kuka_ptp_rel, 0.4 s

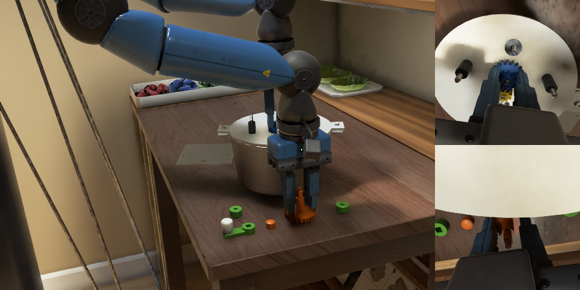R joints 6 3 70 0 -73 -97, 430 -251 38, 0 0 -100, 100 2 0, 30. L joints -42 24 61 0 -85 -70, 448 -117 144, 0 0 -100, -92 38 0, 21. Torso joints 845. Base. Camera 129 -961 447, 21 91 -36, 96 -25 -8

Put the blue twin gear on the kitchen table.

R: PTP_REL {A1 0.01, A2 0.04, A3 -0.07, A4 0.00, A5 0.02, A6 -0.01}
L: PTP_REL {A1 0.01, A2 -0.48, A3 3.71, A4 0.01, A5 -3.24, A6 -0.02}
L: GRIP(0.0)
